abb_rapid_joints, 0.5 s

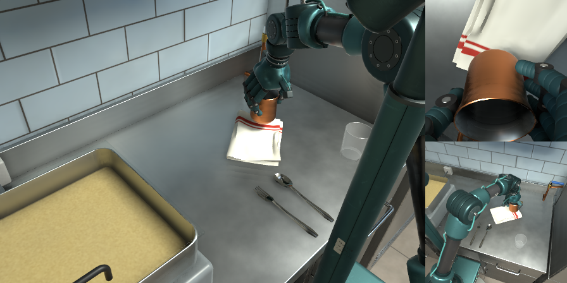R joints -69 31 84 3 53 -88, 263 614 103, 10 19 -98, -91 42 -1, 65, tips 0 -45 144, 35 28 146, 12 39 147, -12 39 147, -35 28 146. Camera -486 67 697, 54 55 -64, 73 -68 4
MoveAbsJ [-69.3,30.8,83.7,2.6,53.5,-88.0], vmax, fine, tool0;
g_MoveTo 65.4;
Set_thumb [0.0,-44.6,144.4];
Set_index [34.5,28.5,146.1];
Set_middle [11.5,39.3,147.0];
Set_ring [-11.5,38.7,146.9];
Set_little [-34.5,28.2,145.7];

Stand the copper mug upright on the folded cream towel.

MoveAbsJ [-69.6,31.6,87.3,2.3,49.3,-87.4], vmax, fine, tool0;
g_MoveTo 50.4;
Set_thumb [0.0,-30.9,143.4];
Set_index [34.5,28.2,146.0];
Set_middle [11.5,26.5,145.7];
Set_ring [-11.5,28.8,145.5];
Set_little [-34.5,27.5,145.6];
